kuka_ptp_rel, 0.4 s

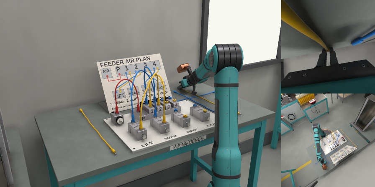R joints 18 10 108 68 30 -87, 861 -157 15, 79 23 -57, -27 96 0, 11. Camera -724 596 623, 90 -27 -35, -29 -96 -3

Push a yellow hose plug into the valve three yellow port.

PTP_REL {A1 0.02, A2 -1.01, A3 -1.83, A4 -4.40, A5 1.16, A6 5.10}
GRIP(0.0)
